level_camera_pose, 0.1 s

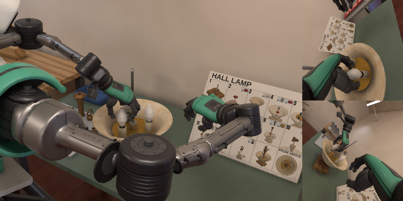R 137 512 826, -10 81 57, -62 -50 60, 28, tips 15 25 124, 24 68 125, 6 69 125, -10 40 66, -21 39 60. L -92 581 969, -6 97 24, -100 -5 -6, 44, tips 15 -17 124, 24 -76 125, 7 -77 125, -10 -40 66, -21 -39 59. Base. Camera 1504, 1 47 88, 100 -1 0
R534628456490581557438450560028t500500500i500500500m500500500r500500500l500500500 L477645492494597524400495494044t500500500i500500500m500500500r500500500l500500500 B500500500

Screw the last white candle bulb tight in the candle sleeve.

L477645492491597524406500466044t500501501r500499499
